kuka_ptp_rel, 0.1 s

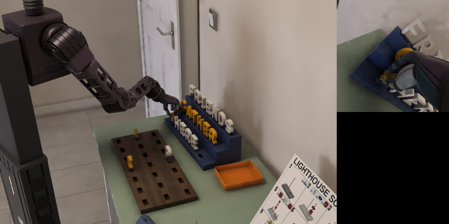R joints 27 1 -35 61 -24 -63 60, 563 -77 72, 5 -13 -99, 93 -35 9, 8, tips 13 27 104, 20 47 106, 5 49 105, -8 36 47, -18 35 43. Torso joints 810. Base. Camera -541 -1447 1063, 54 69 -48, 77 -64 -4

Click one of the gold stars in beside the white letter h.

PTP_REL {A1 0.03, A2 -0.06, A3 -0.01, A4 -0.37, A5 -0.09, A6 0.28, A7 0.16}
GRIP(0.0)
